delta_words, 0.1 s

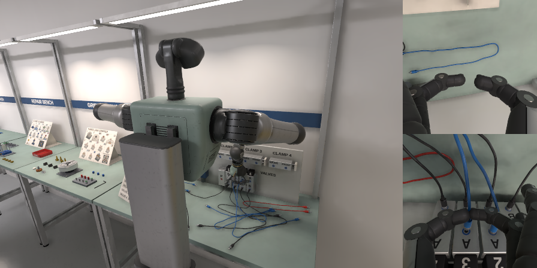R 190 685 1136, 10 97 24, -93 0 37, 0, tips 0 -9 129, 23 77 146, 0 6 132, -23 77 146. L -343 590 1381, 5 100 4, -67 0 75, 11, tips 0 15 129, 23 -101 130, 0 -14 131, -23 -101 130. Base. Camera 793, -2 31 95, 100 5 0

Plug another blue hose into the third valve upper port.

R right 3 down 3 away 4t500506497i500499500m500489493r500500500 L right 0 open 1t500501500i500498499m500500500r500498499 B500500500
